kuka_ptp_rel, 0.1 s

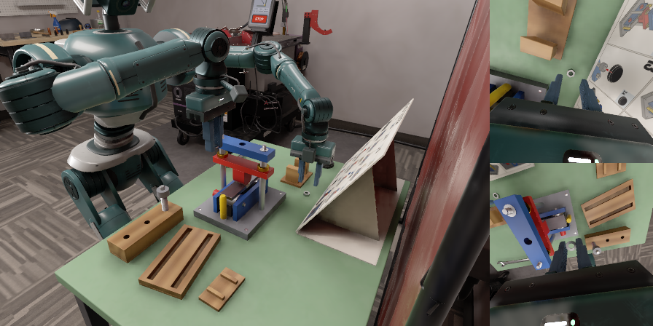R joints 99 29 -82 99 -80 100 -108, 438 -87 226, 1 0 -100, -1 -100 0, 18. L joints 94 21 -113 62 -76 73 -46, 585 156 55, 0 0 -100, 100 9 0, 34. Torso joints 354. Base. Camera 827 -572 522, -47 74 -49, 84 54 1

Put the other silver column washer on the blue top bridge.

R: PTP_REL {A1 1.24, A2 -1.57, A3 0.00, A4 0.08, A5 1.30, A6 0.02, A7 1.87}
R: GRIP(13.2)
L: PTP_REL {A1 0.14, A2 0.04, A3 0.03, A4 0.08, A5 0.04, A6 0.11, A7 0.02}
SET_torso({t1 -1.3})
